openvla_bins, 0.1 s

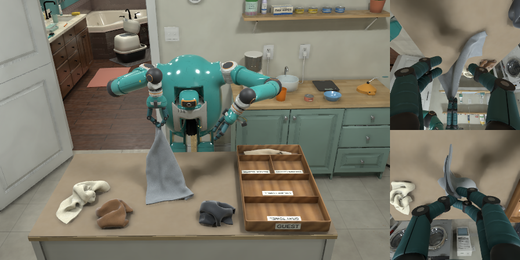R -169 -26 1651, 3 89 46, 100 -2 -2, 0, tips 0 -4 142, 12 10 146, -12 1 143. L 100 19 1650, -55 71 44, -10 47 -88, 47, tips 0 33 145, 12 -31 146, -12 -32 146. Base. Camera 1878, -3 -87 -48

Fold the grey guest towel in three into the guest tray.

128 129 128 130 128 128 0 128 128 128 128 128 128 128 128 128 128 129 129 131 128 128 94 128 128 128 128 128 128 128 128 128 128 128 128
